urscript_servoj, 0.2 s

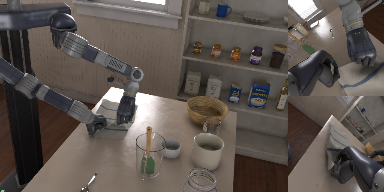R joints -48 62 41 29 9 -87 -100, 431 244 7, -1 14 -99, -58 81 12, 0, tips 18 34 107, 19 52 108, 6 43 74, -10 40 66, -22 39 59. L joints -5 101 120 82 -77 -81 -115, 497 335 74, -13 -6 -99, -80 60 7, 0, tips 18 -39 105, 19 -49 108, 7 -45 62, -10 -44 56, -22 -42 51. Torso joints 658. Camera 1602 -218 904, -75 46 -48, 48 87 7
servoj([-0.8451, 1.0845, 0.7096, 0.5080, 0.1510, -1.5212, -1.7472]) # right
rq_move(255) # right
set_thumb([0.018, 0.034, 0.107]) # right
set_index([0.019, 0.052, 0.108]) # right
set_middle([0.006, 0.043, 0.074]) # right
set_ring([-0.010, 0.040, 0.066]) # right
set_little([-0.022, 0.039, 0.059]) # right
servoj([-0.0789, 1.7589, 2.0914, 1.4371, -1.3366, -1.4186, -2.0059]) # left
rq_move(255) # left
set_thumb([0.018, -0.039, 0.105]) # left
set_index([0.019, -0.049, 0.108]) # left
set_middle([0.007, -0.045, 0.062]) # left
set_ring([-0.010, -0.044, 0.056]) # left
set_little([-0.022, -0.042, 0.051]) # left
set_torso([0.658])

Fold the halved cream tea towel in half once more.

servoj([-0.8485, 1.0874, 0.7086, 0.5043, 0.1509, -1.5175, -1.7428]) # right
rq_move(254) # right
set_thumb([0.018, 0.037, 0.107]) # right
set_index([0.020, 0.048, 0.107]) # right
set_middle([0.007, 0.043, 0.073]) # right
set_little([-0.021, 0.039, 0.060]) # right
set_thumb([0.019, -0.048, 0.101]) # left
set_index([0.023, -0.038, 0.100]) # left
set_middle([0.007, -0.045, 0.063]) # left
set_ring([-0.011, -0.044, 0.056]) # left
set_little([-0.021, -0.042, 0.051]) # left
